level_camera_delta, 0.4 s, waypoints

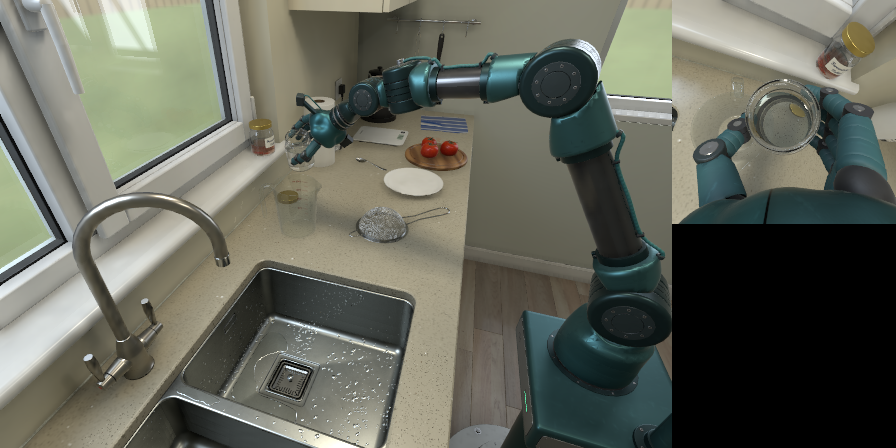R -94 387 906, -68 64 35, 17 -33 93, 66, tips 0 -44 144, 35 27 147, 12 40 147, -12 41 147, -35 36 147. Camera 1519, 0 57 82, 100 0 0

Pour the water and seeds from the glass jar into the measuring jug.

R491495496528478493485t500534492i500486497m500485498r500486499l500485498
